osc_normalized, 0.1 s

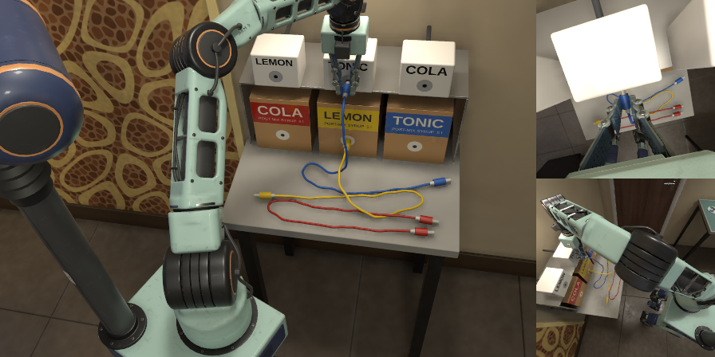R 643 87 1103, 9 3 -100, 39 -92 0, 19. Base. Camera -242 -425 1960, 49 44 -75, 58 -81 -10

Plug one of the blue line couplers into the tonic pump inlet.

[0.027, 0.012, 0.003, 0.000, 0.000, 0.000, 1.00, 0.000, 0.000, 0.000]
